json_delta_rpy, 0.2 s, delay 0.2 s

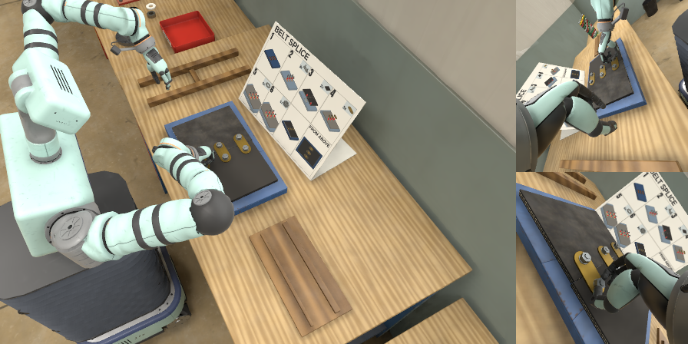R 443 -37 897, 3 1 -100, 94 34 3, 6, tips 15 27 91, 15 55 92, 5 36 62. L 426 247 1000, 0 -1 -100, -43 90 -1, 17, tips 13 -19 104, 13 -60 105, 5 -37 62. Base. Camera 287 -716 1887, 25 50 -83, 90 -44 0

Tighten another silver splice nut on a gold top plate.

{"right": {"position": {"x": 0.1, "y": -0.3, "z": -0.1}, "grip": 0.00, "thumb": {"thumb_x": 0.7, "thumb_y": 5.8, "thumb_z": -3.6}, "index": {"index_x": 0.6, "index_y": -4.9, "index_z": -3.3}, "middle": {"middle_x": 0.0, "middle_y": 0.0, "middle_z": -1.3}}, "left": {"grip": 0.21}}
